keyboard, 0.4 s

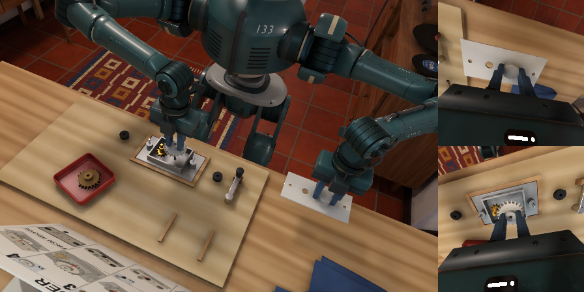R -43 648 533, 0 100 0, 92 0 -40, 20. L 316 626 388, 0 100 0, 92 0 -39, 30. Base. Camera 737, 8 77 63, 99 -11 0

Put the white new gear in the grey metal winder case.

R> f7 x20 L> x30
